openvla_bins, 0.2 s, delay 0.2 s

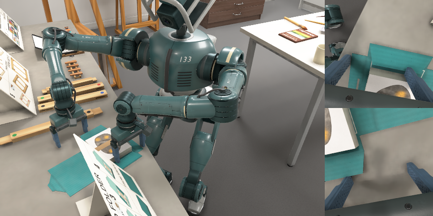R -340 109 1091, -2 79 61, -72 41 -56, 104. L -115 154 1034, 1 81 59, -72 41 -56, 104. Base. Camera 761, 0 -80 -60

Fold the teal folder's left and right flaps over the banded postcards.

130 127 124 126 129 126 241 127 125 128 130 127 130 241 128 128 128
